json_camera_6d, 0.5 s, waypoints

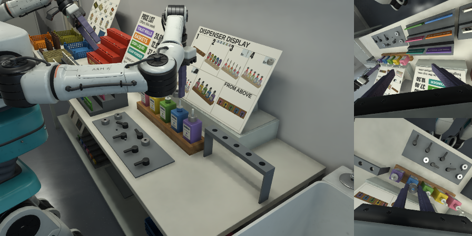R -1 -91 1003, 1 86 51, -79 -31 53, 31. L -355 -326 1246, 60 78 20, -32 0 95, 128. Base. Camera 1445, 0 -86 -51
{"right": {"position": [-0.001, -0.091, 1.003], "rotation": [-0.612, 0.410, -0.677, -0.791, -0.310, 0.527], "gripper": 0.031}, "left": {"position": [-0.355, -0.326, 1.246], "rotation": [-0.735, 0.630, -0.250, -0.323, -0.002, 0.946], "gripper": 0.128}, "base": [0.000, 0.000, 0.000]}

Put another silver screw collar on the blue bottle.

{"right": {"position": [0.009, -0.085, 1.015], "rotation": [-0.493, 0.450, -0.745, -0.870, -0.246, 0.427], "gripper": 0.021}, "left": {"position": [-0.355, -0.326, 1.245], "rotation": [-0.735, 0.630, -0.250, -0.323, -0.002, 0.946], "gripper": 0.128}, "base": [0.000, 0.000, 0.000]}
